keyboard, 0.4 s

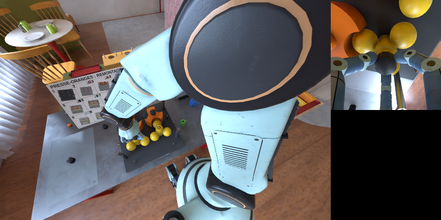R -159 556 190, 0 100 0, 18 0 -98, 30, tips 0 -24 146, 20 11 146, -19 12 145. Base. Camera 1489, 0 85 53, 100 0 0

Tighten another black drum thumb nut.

> e28 x16 thumb 0 2 0 index -2 -2 -2 middle 3 -3 -2
